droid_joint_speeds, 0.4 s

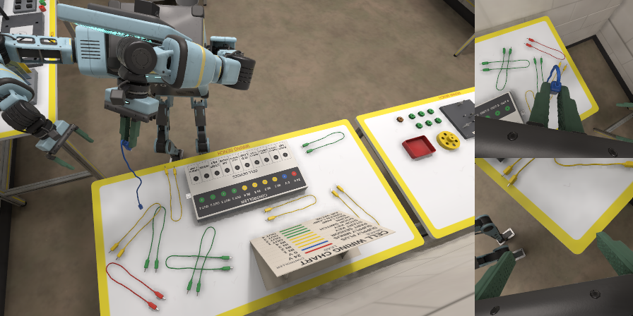R joints -10 117 43 114 126 -59 -37, 474 -272 213, 14 45 -88, 95 -31 0, 110. L joints 154 11 -79 67 -88 90 -140, 589 13 500, 58 -21 -79, -34 -94 1, 12. Torso joints 382. Base. Camera 922 246 1056, -46 6 -88, 1 100 7

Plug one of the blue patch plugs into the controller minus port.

[0.00, 0.00, 0.00, -0.01, 0.00, 0.00, -0.01, 0.00, 0.00, -0.01, 0.00, -0.01, 0.00, 0.00, 0.00, 1.00, 0.000, -0.072, 0.051, 0.517]
